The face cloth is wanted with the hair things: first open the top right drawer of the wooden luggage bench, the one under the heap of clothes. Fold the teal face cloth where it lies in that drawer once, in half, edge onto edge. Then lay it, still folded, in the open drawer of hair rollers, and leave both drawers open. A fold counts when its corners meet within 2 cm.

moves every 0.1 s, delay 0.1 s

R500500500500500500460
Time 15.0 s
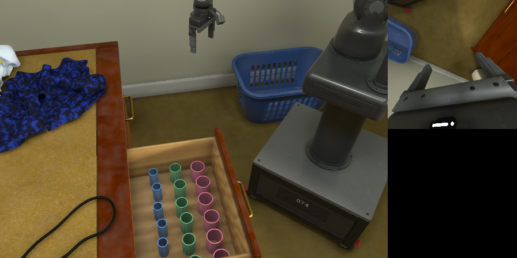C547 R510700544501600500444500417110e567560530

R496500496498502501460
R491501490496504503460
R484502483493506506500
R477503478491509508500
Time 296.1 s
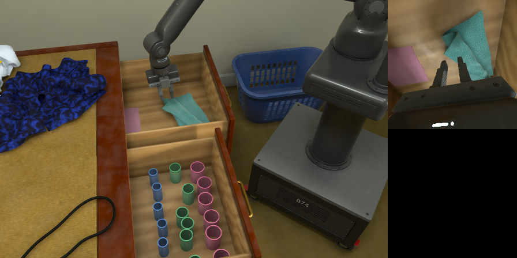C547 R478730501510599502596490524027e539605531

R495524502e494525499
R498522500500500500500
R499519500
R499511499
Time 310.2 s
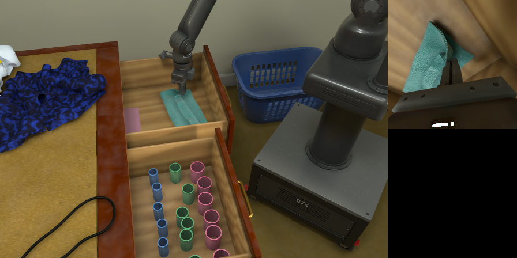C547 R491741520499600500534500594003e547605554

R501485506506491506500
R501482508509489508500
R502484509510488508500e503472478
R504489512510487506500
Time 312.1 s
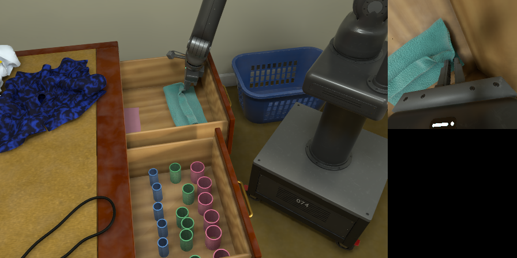C547 R495740530480596521504479598016e546593538

hold
R500493499499500499500
R501483497498501497500
R500474492496503496506
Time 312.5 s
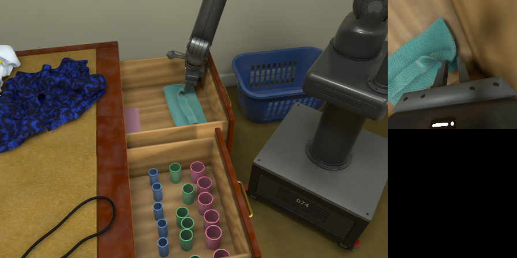C547 R495739529481596521504479598024e546592539

R499470485494505495500
R496471477491508495500
R494476470489512496500
R494482470489512497500
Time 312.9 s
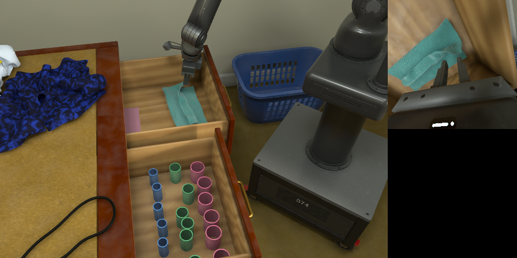C547 R495729525487598515508486599024e551587544

R495486474491510498500
R497491483494507499500
hold
R500499499
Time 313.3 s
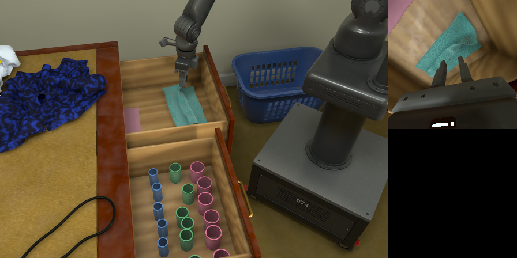C547 R492721512493600502524499597030e552586547

hold
hold
R494505509503497498478
R488512518507493495500
R485519524510491493500
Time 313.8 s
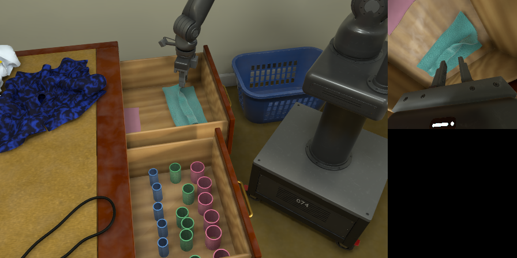C547 R491722514494600503523498597030e552587548

R484521526511490493500
R488525520508492496500
R493528511505496498500
R498529504503498500500
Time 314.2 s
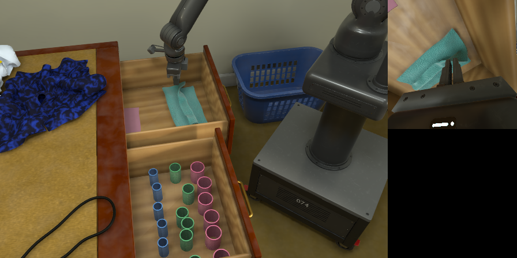C547 R485731523502599516510484598006e546599546

R502528499501499500500
R509520493497500499500
R515511487494501497500
R518504482493502497500e503503511
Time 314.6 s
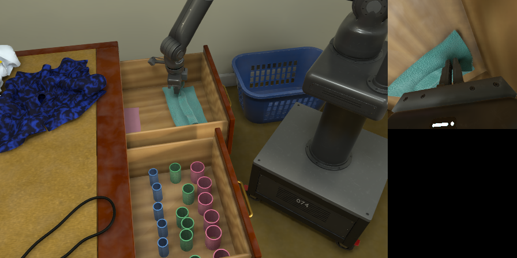C547 R486741524502598518508482598006e542607544

R518503478493503497500
R516501474494504497500
R515501471495505497500
R513500470495505498500
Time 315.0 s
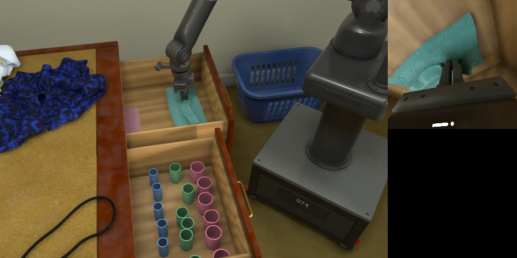C547 R493744516507599508511491599006e543608547

R513500470495504498500
R511500470496504499500
R510500469497503500500
R510500469498503500500
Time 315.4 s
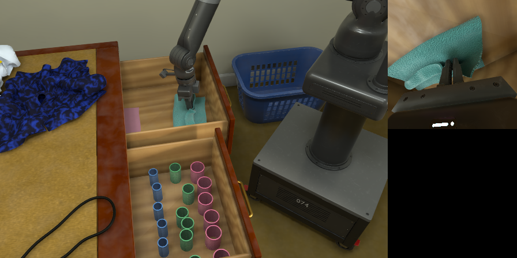C547 R499744501511599500518498598006e542608544

R510500470499503500500
R510499470499503500500
R510498470499502500500
R508493474500502501500
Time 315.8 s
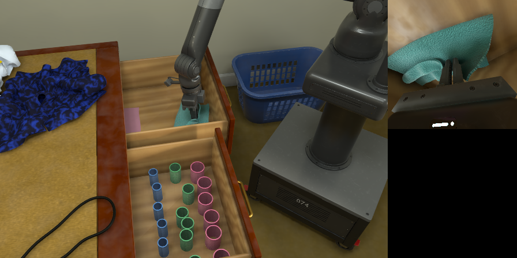C547 R504744488511599498522500598006e540606537

R506486479500502501500
R500474492500501502500
R493464506501500502524
R489463519501500503500
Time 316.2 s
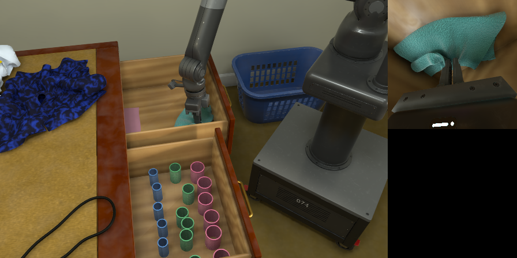C547 R506738480509600498525500597006e541600531

R486469528501500504500
R485474533501500504500
R484478534501500503500
R487483530501500502500
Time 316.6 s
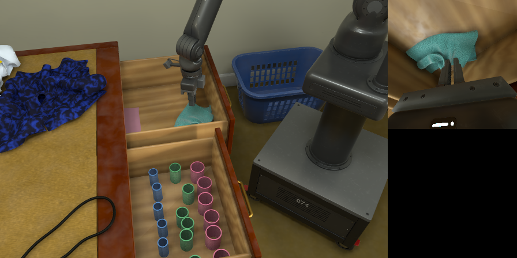C547 R501725489504600499524500597008e547590538

R490487522500500502500
R494493511
R498498504
hold
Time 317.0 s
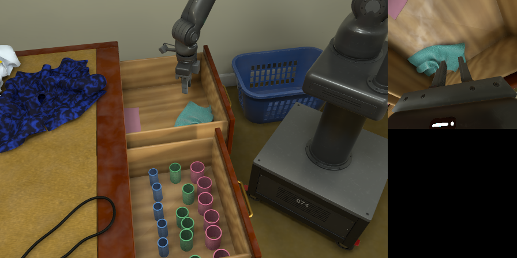C547 R496718500500600499525501597030e551587544

hold
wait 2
R501511496501503500500
R502524493501506500500
R503535491500508500500
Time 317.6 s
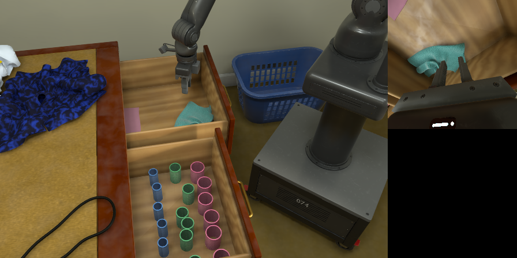C547 R496720500500600500526500597030e550588543

R502538491500508501500e485524488
R501536493500506501500e486525489
R501532496
R501527498
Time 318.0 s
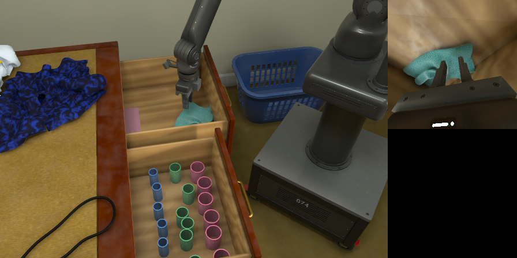C547 R497735496500600500536500593030e544597538

R500522500
R500512500
hold
R500500500
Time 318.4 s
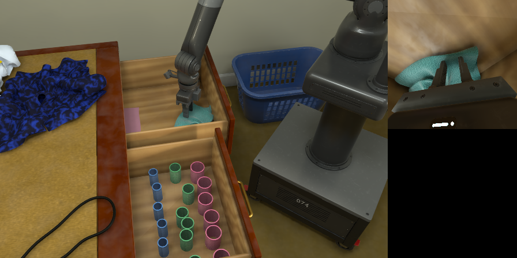C547 R497745496500600500537500593030e541604535

hold
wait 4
R500501500
hold
R500502500
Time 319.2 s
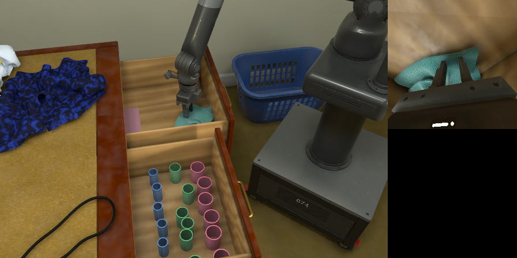C547 R497745496500600500537500593030e541604535

hold
hold
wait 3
R497501502500497499500
R491501505500491499500
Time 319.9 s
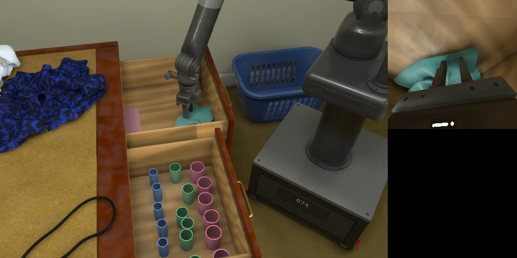C547 R497745496500600500536500593030e541604535

R486501509500486500500
R485501510500484500500
R484501510500485500500
R483501511500486500500
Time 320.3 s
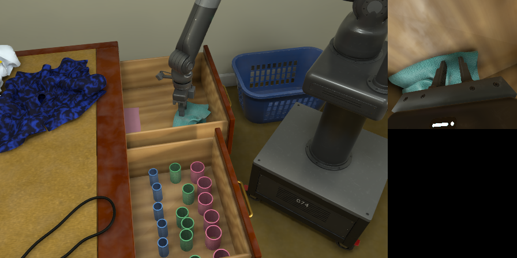C547 R491745499500600500517500599030e541608540

R483501512500486500500
R483501513500487500500
R484501514500488500500
R484501514500489500500
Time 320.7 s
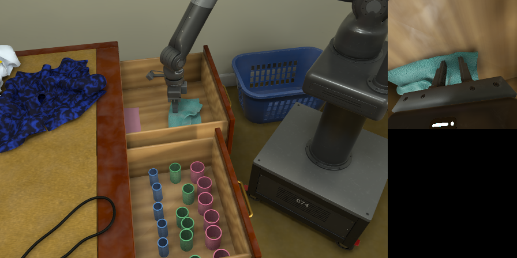C547 R485746503501600500499500600030e541614544

R485502514500489500500
R486501512500490500500
R489501509500493501500
R495501505
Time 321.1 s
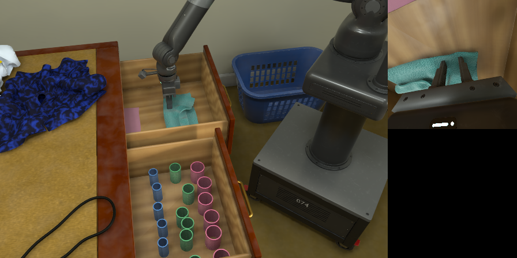C547 R478746509501600500482501598030e541619548

R498501502501499500500
hold
hold
hold
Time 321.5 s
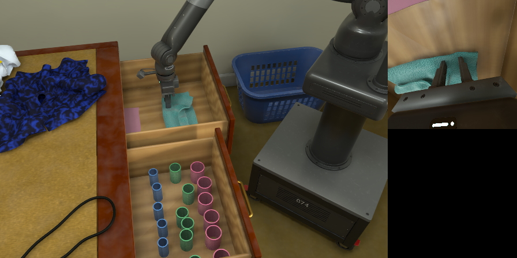C547 R477746510501600500480500598030e541620548

R500488499500504501500
R501476497500508501500
R504467492500513501500
R507466486500518500500
R509472479499526500500
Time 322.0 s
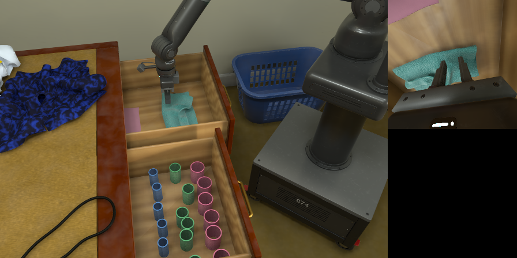C547 R477739509500600500488500599030e543612548

R512482475499531500500
R514488471500533500500
R514490469500534500500
R515492469499534500500
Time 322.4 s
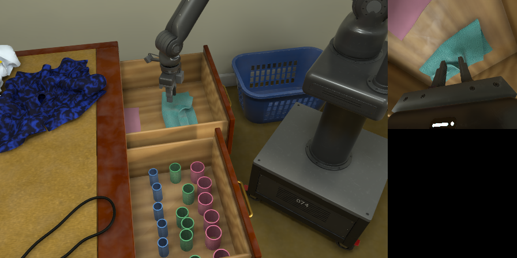C547 R482728498500600500533500594030e543600540

R514494471499534500504
R514497471500533500500
R515500471500533500500
R515504474499533500500
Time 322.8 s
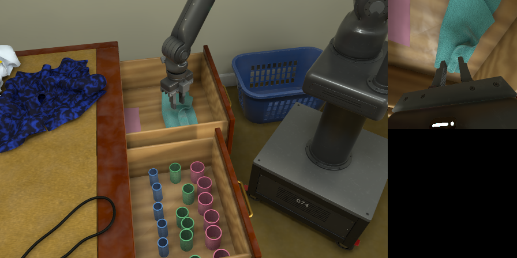C547 R489726486499600500574500567030e543592527

R513506477499532500500
R510507482500527499500
R508505487500519499500
R504502493500510500500
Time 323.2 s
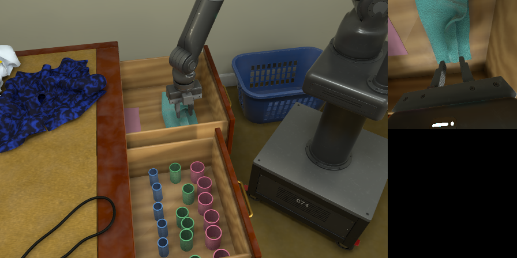C547 R494728476500600500596500527034e543590514

hold
hold
hold
hold
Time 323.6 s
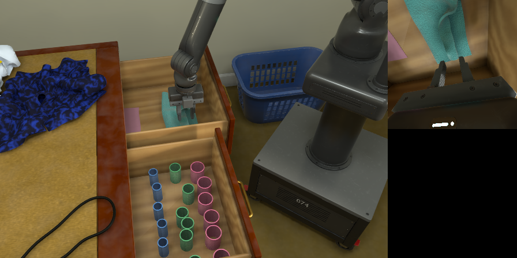C547 R495729474500600500598500519034e543589511

hold
R498511497500500499496
R495521495
R496527495500500499500
R497525496
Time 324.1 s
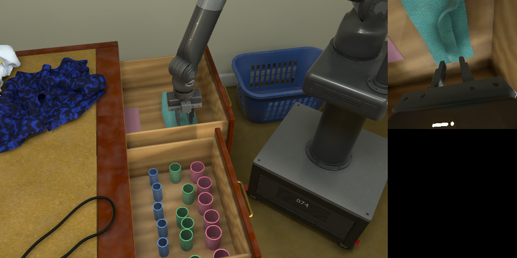C547 R494735473501600500598499519034e541594511

R499523498500500500500
R500520499
R500512500
hold
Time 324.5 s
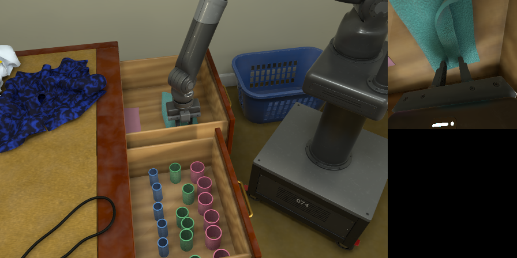C547 R494744472502600500598498519030e538602508

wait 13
R500500500500500500470
hold
hold
R501501500
hold
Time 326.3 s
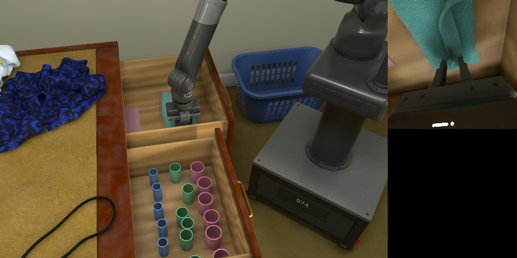C547 R494744472501600500598498519026e538602508

hold
hold
hold
hold
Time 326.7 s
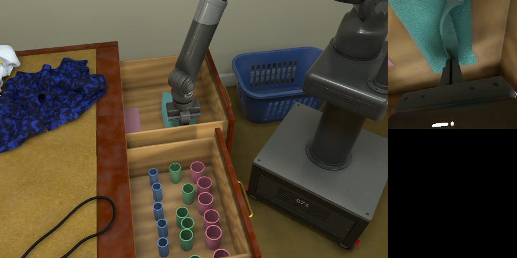C547 R494744472501600500598498518003e538602508

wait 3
R499491500
R498483500
R498476499500500501500
R499474499500500501500
R501472498499500503500
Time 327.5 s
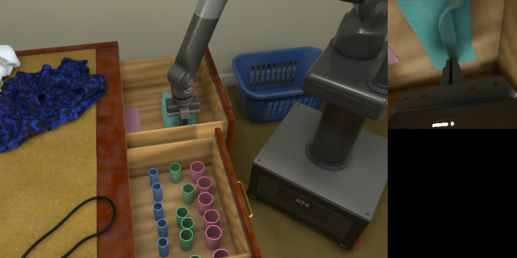C547 R493738472501600500598499518003e540598509

R503473498499500504500
R503476498499500504500
R503481499500500503500
R502489500500500502500
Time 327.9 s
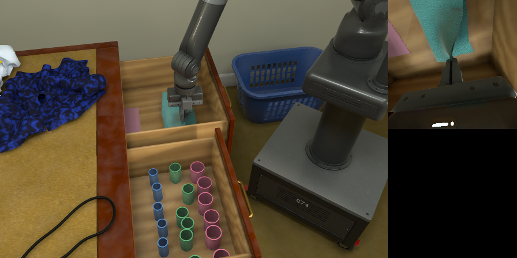C547 R494727471495600499598505518003e544587509

hold
R500500500
hold
hold
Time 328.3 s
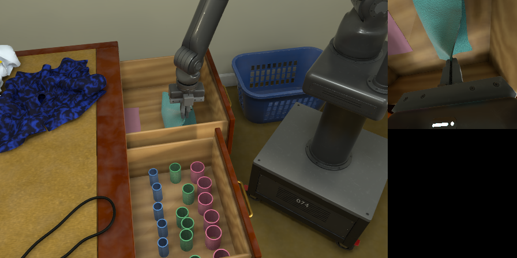C547 R494724471494600499598506518003e546584509

R501501500
R508506500
R515513500500500498500
R518519501500500497500
R518522501500500497500
